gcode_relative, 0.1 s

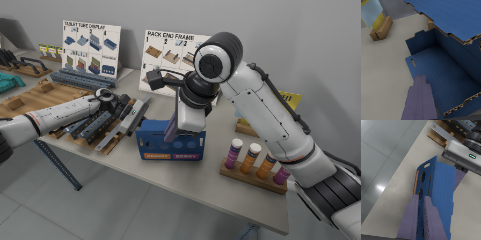R 444 115 142, 15 38 -91, 95 21 24, 10. L 543 153 19, 1 -85 -53, -99 7 -13, 0. Base. Camera 149 18 473, 73 16 -66, 22 -98 0

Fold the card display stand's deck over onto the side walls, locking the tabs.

T1 G91 G1 X5.4 Y1.2 Z-0.3 A0.2 B-0.5 C-0.2 S10.5
